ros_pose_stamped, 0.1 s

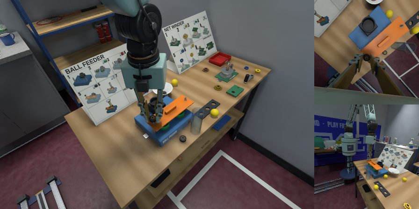R 761 70 160, 0 0 -100, 63 -77 0, 28. Base. Camera 525 -275 626, 44 57 -70, 74 -67 -8
pose: {position: {x: 0.7611, y: 0.0697, z: 0.1598}, orientation: {x: 0.941, y: 0.337, z: 0.000, w: 0.000}}
gripper: {position: 0.0282}
base: {forward: 0.0000, left: 0.0000, turn_left: 0.000}

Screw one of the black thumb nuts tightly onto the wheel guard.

pose: {position: {x: 0.7601, y: 0.0696, z: 0.1508}, orientation: {x: 0.941, y: 0.337, z: 0.001, w: 0.000}}
gripper: {position: 0.0201}
base: {forward: 0.0000, left: -0.0001, turn_left: 0.000}
